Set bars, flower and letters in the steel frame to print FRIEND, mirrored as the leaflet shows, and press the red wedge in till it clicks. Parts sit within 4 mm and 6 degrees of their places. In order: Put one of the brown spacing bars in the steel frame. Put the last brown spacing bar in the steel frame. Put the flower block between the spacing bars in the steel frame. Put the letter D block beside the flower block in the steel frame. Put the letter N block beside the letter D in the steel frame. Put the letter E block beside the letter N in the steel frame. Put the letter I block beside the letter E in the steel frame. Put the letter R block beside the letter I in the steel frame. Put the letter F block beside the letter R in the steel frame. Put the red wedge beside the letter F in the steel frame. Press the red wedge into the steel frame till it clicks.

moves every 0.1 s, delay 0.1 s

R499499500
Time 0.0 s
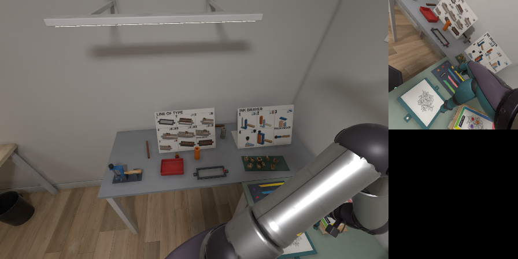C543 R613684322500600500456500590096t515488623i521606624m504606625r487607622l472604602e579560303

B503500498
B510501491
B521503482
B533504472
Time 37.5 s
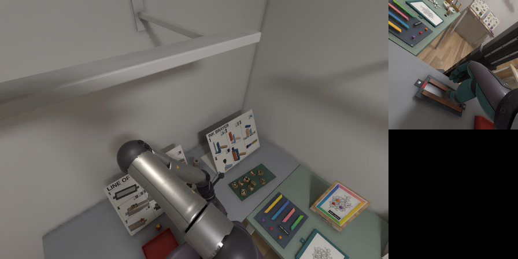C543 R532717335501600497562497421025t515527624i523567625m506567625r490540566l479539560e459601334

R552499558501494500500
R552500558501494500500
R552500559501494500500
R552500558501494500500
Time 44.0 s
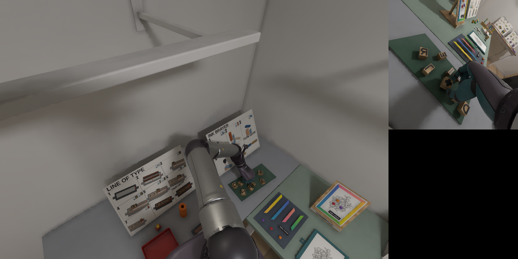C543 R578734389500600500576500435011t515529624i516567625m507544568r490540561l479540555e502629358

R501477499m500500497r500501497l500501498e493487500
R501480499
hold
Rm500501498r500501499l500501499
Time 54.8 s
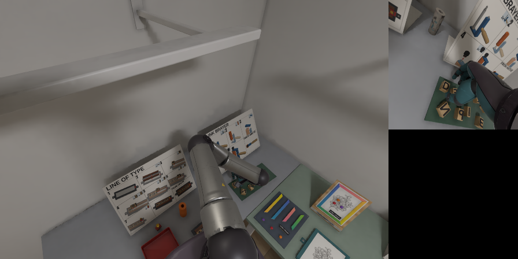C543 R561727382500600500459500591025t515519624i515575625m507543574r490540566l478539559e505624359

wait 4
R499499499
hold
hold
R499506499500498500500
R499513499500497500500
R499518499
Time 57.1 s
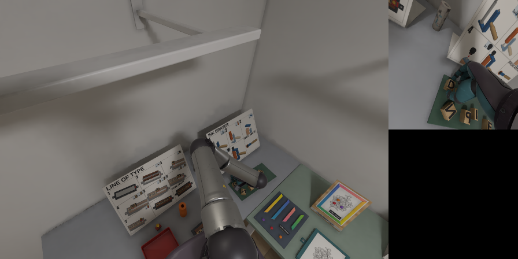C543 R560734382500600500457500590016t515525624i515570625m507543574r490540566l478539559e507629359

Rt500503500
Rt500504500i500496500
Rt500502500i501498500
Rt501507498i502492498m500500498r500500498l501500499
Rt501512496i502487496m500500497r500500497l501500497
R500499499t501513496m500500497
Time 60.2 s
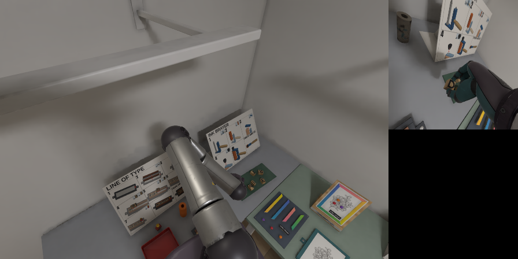C543 R548717367502600506535494594012t515529624i515567625m507545563r490542556l478542551e483606352

R471499463502545498500
R471499462502545497500e431493439
R471500464502543497500e427504426
R472501466501541497500
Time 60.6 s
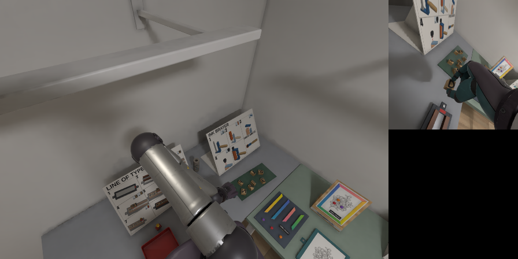C543 R539716355508599507577489563012t515529624i515566625m507545563r490542556l478542551e463600337

R473502469501538498500
R475501473501536498500
R475501474500536498500e461544414
R474501473500538497500e476539432
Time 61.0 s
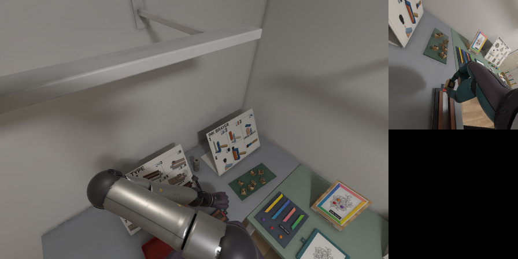C543 R531716344513599504596486523012t515529624i515566625m507545563r490542556l478542551e441608308

R474501472499541497500e489528458
R474502471499543496500e496517481
R475504472498544496500e501510503
R477506473498543496500e504506517
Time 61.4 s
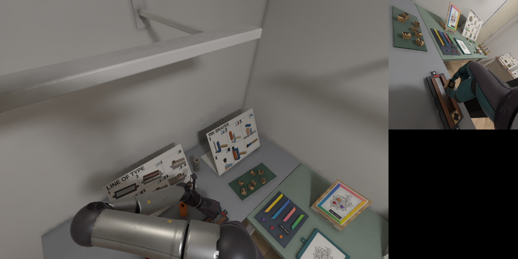C543 R522717333516599496595483475012t515529624i515566625m507545563r490542556l478542551e435619290

R481508477498540497500e506504526
R484510480498535498500e507505528
R488511485498529499500
R491514489498523499500
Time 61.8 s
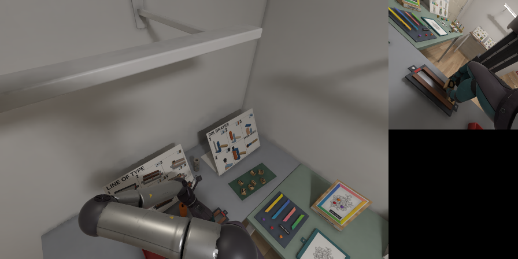C543 R515719324516598487574479436012t515529624i515566625m507545563r490542556l478542551e437619295

R495514493499516500500
R498515496499509500500
R500513498
R501508499t500512497i502486496r500501500
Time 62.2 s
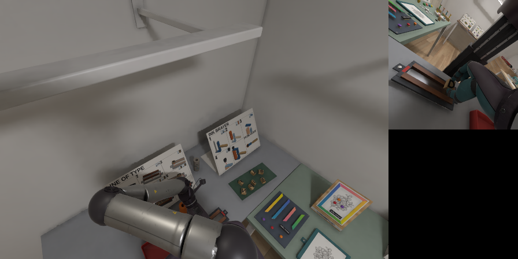C543 R512725322514597482560477424012t515529624i515566625m507545563r490542556l478542551e439623303

hold
hold
hold
hold
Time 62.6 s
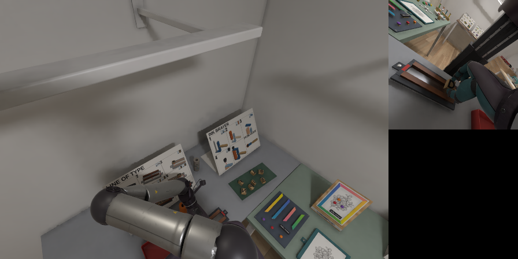C543 R512725322514597482561477424012t515529624i515566625m507545563r490543556l478542551e439623303

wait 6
R502500500
hold
hold
R502504501501501500500
R502508501
R502511501
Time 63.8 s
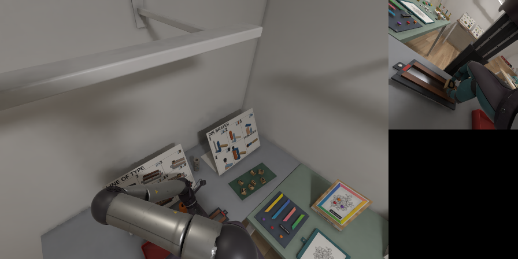C543 R512727322514598483560478423012t515529624i515566625m507545563r490543556l478542551e439624304

R501510500501500500500
R500506498
R498503498
hold
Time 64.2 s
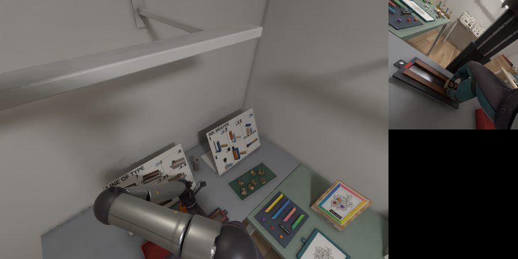C543 R512729322514598484560478423012t515529624i515566625m507545563r490543556l478542551e440626304

R498500500501500501500t502512497i502487496
R500500499504500504500
R502501497509500508500
R505503495513500511500
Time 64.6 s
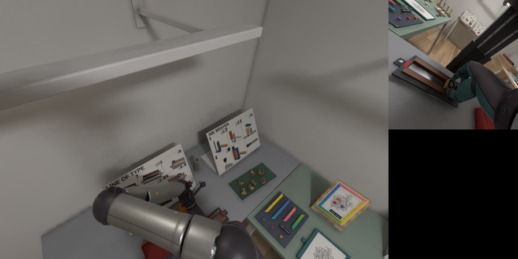C543 R512729322512598486560481422012t515529624i515566625m507545563r490543556l478542551e439625304

R505505494515500512500
R504505496511500508500
R503503498t501510498i502490498
Rt500503499i500497499
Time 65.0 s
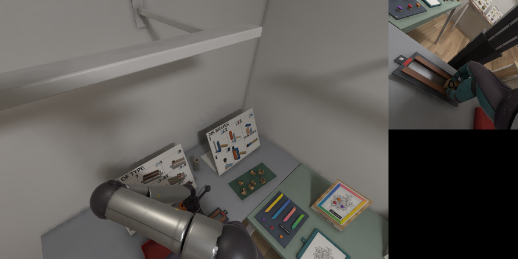C543 R512731321500600501562500421012t515529624i515566625m507545563r490543556l478542551e440619306

Rt500499500i500501500
Rt500497500i500503500
Rt500495500i500505500
Rt500494500i500506500m500499505r500500503l500499503
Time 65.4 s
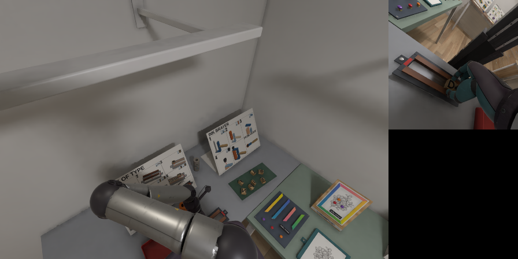C543 R512731321500600501561501421015t515526624i515568625m507545563r490543556l478542551e440618306

Ri500506500m500498507r500499504
Ri500505500m500498507r500498507l501498506
Ri500504500m499500506r500499504l500499503
R501498500m499500505r500501504e499501497
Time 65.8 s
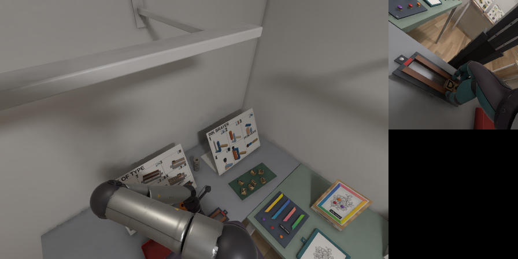C543 R512731321500600501561501421023t515521624i515574625m507543570r490541561l479540555e440618306

R502496500i500500501r500500502l500500502
Ri500497500m500500502r500500502
hold
R501499499i500497500r500499501l500500502
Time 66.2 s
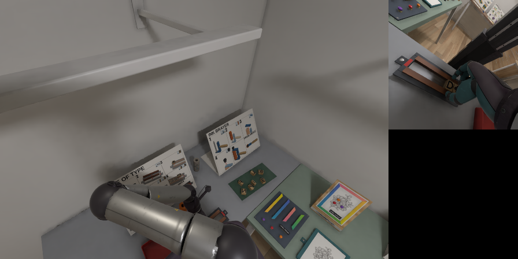C543 R512731321500600501561501421023t515521624i515574625m506543574r490541564l478540558e440619305

Rr500499501
hold
R501498500r500500501l501500501
R501491500
R502482500t500498500i500502500
R507472504500503501500
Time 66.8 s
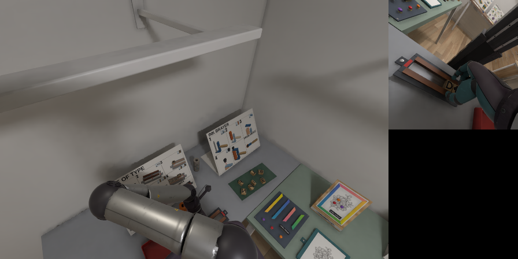C543 R513730321500600501561501421023t515521624i515573626m506543574r490540566l479539560e440618305

R515466511500507500500
R530468525500513500500e516488535
R543474536500519500500e528500554
R555484546500522500500e541510570
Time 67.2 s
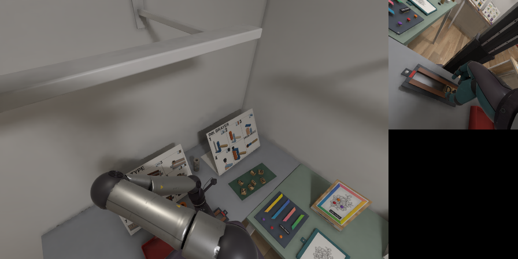C543 R518719326500600501554501416025t515519624i515575626m506543574r490540566l479540560e442611310

R562491551500523500500e554516576
R566496552500523500500e561520573
R566499552500523500500
R565500552500523500500
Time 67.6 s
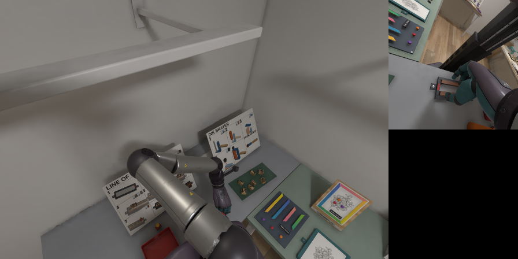C543 R538715343500600501529501404025t515519624i515575626m506543574r490540566l479540560e457615334

R564502552500523500500e580519552
R563505550500523500500e582520543
R559509546500522500500e582521534
R548516538501520500500e574521524
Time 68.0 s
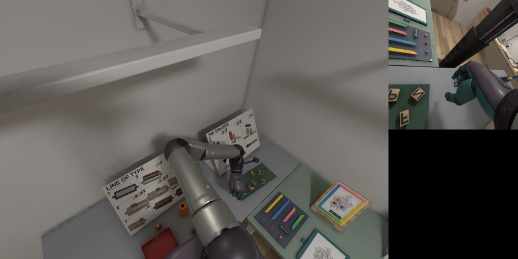C543 R562717363500600499498499400025t515519624i515575626m506543574r490540566l479540560e490624355

R536521529501516500500e560521514
R520522517501510500500
R509520508
R501512502
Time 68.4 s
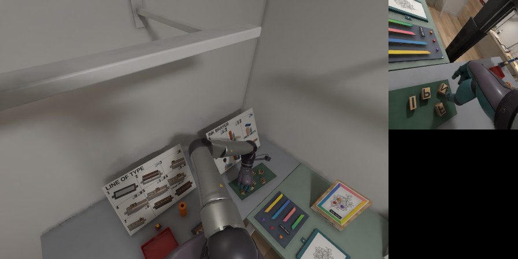C543 R571723370500600499484499401025t515519624i515575626m506543574r490540566l479540560e505629359

hold
R499501499
hold
hold
hold
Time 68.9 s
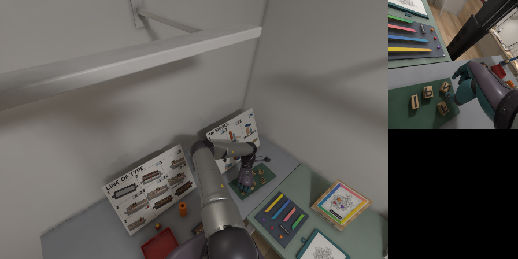C543 R571725371500600500484500401025t515519624i515575626m506543574r490540566l479540560e507631359

hold
hold
hold
R499499498
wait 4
R499507500
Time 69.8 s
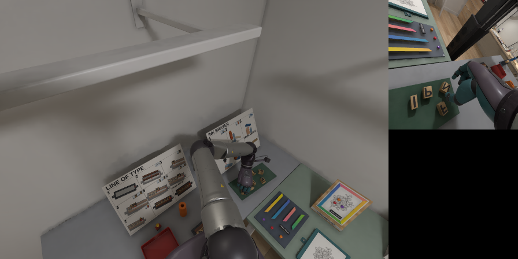C543 R571725371500600500484500401025t515519624i515575626m506543574r490540566l479540560e507631359

R499514500
R499519500
R500517499
R500513499
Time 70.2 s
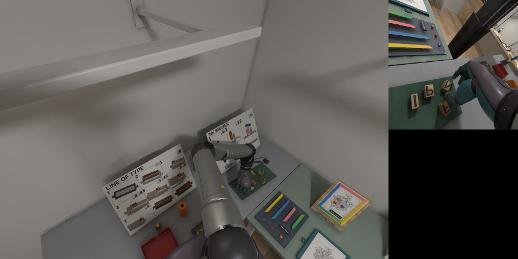C543 R571730371500600500484500401025t515519624i515575626m506543574r490540566l479540560e508633359

R500508499
hold
hold
hold
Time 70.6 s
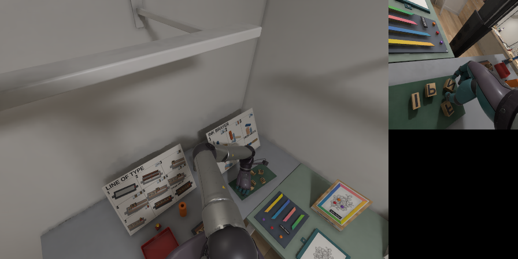C543 R571733371500600500484500401025t515519624i515575626m506543574r490540566l479540560e509635358

Rt500505500i500494500
R499500499
Rt500505500i500494500
Rt500504500i500494500
Rt500504500i500494500
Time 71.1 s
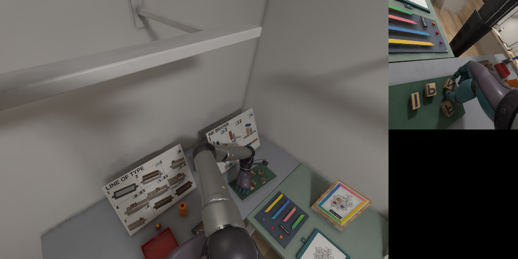C543 R571733371500600500484500401018t515524624i515569626m506543574r490540566l479540560e509635358

Rt500504500i500494500
Rt500501500i500498499
Rt500504499i500493498m500500499r500500499l500500499
Rt501510497i502488496m500500497r500500497l500500497
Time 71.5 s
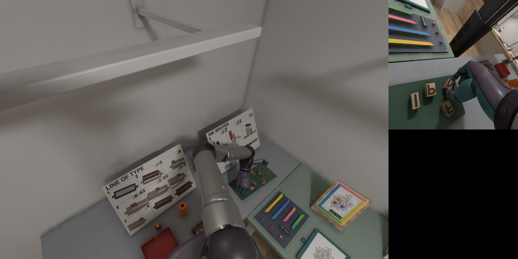C543 R571733371500600500484500401014t515525625i515566626m506543574r490540566l479540560e509635358

Rt501515496i502485496
R500498499m500500497r500500497
R500494498m500500497r500500497l501500498
R500489498m500500497l501501498
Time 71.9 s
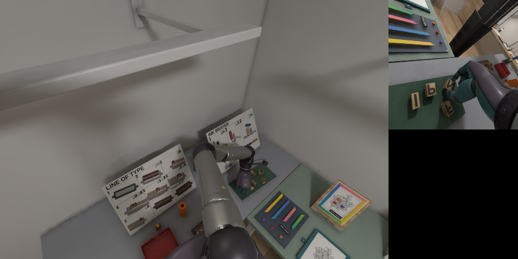C543 R571733371500600500484500401013t515526624i515564625m506544571r490540563l479540557e509635358

R500484499m500500497r500500497l501501498
R500480499m500500497r500500497l500500498e494490501
R500477499e493488501
R500480499m500500497r500501497l500500498e494490501
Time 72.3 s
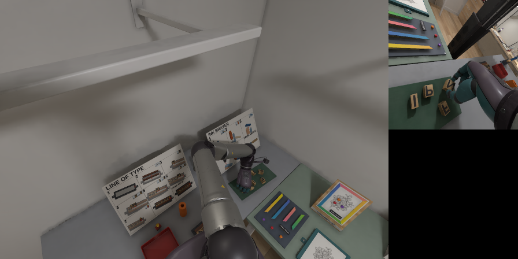C543 R571728371500600500484500401013t515526624i515564625m506544567r490540559l479540554e508632359

R500487499e497493501
Rm500500497l500501498e499498500
hold
Rm500501498r500501499l500501499
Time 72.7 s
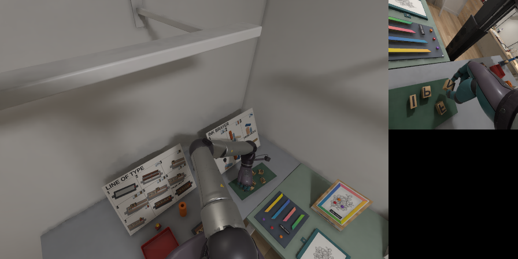C543 R571724371500600500484500401013t515526624i515564625m506544564r490541557l479541552e506630359

hold
hold
R496491495500498501500r499501499
R491483491499495501500
R479479482497489500500
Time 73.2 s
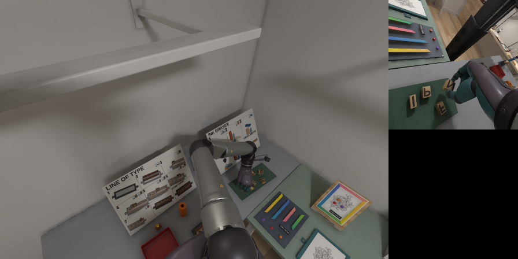C543 R570723370500600500485500401013t515526624i515564625m506545563r490542556l478541551e504628359

R467481473496484500500e447489487
R453487462494479500500e430492477
R445492454493477500500e421493467
R440496450493475499500e418493457
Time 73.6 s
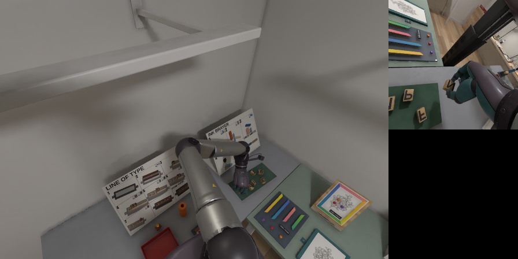C543 R561717363500600496500496400013t515526624i515564625m506545563r490543556l478542551e490625355

R438499448493475498500e420495448
R437500448493475498500e423494439
R438502448493475498500e429494432
R442505451493476497500e438495429
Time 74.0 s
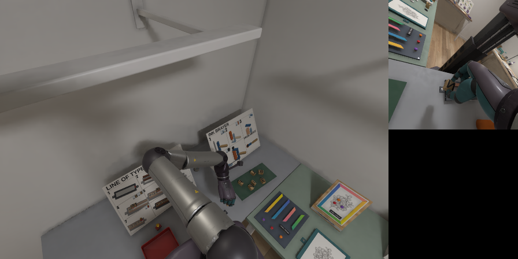C543 R540717346504599489529488405013t515526624i515564625m506545563r490543556l478542551e463623339

R447509455493477497500e449498429
R458514464495480497500e463503439
R469518473496485498500e476508454
R483521483497491499500
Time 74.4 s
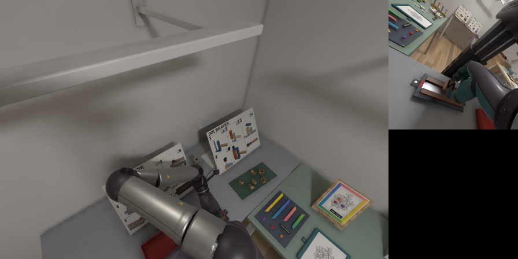C543 R522718330512598484553480418013t515526624i515564625m506545563r490543556l478542551e444621315

R492519492498496500500
R498512497
hold
hold
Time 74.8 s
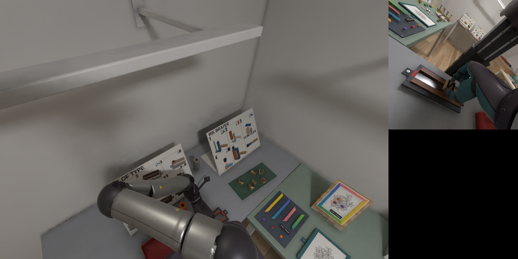C543 R517725326514597482560477423013t515526624i515564625m506545563r490543556l478542551e441625309

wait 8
R502500500
hold
hold
R502504499500499500500
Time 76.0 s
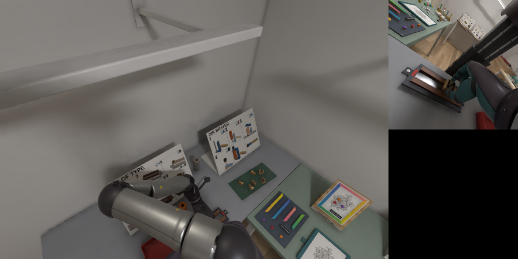C543 R517725326514597482560477423013t515526624i515564625m506545563r490543556l478542551e441625309

R502508498
R502511498501499500500
R501509498
R499506498
